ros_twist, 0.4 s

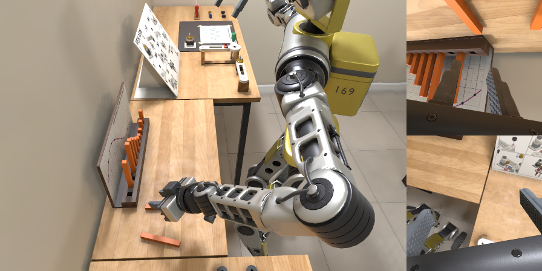R 335 -279 377, 41 41 -82, 71 -70 1, 110. L 348 382 96, 75 -20 -63, 28 96 2, 34. Base. Camera 101 781 769, 21 -69 -69, -96 -29 0

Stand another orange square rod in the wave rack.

right_twist: {linear: {x: 0.000, y: 0.000, z: 0.000}, angular: {x: 0.00, y: 0.00, z: 0.00}}
right_gripper: {position: 0.110}
left_twist: {linear: {x: -0.052, y: 0.132, z: -0.028}, angular: {x: -0.02, y: 0.21, z: 0.65}}
left_gripper: {position: 0.034}
cmd_vel: {linear: {x: 0.000, y: 0.000}, angular: {z: 0.000}}
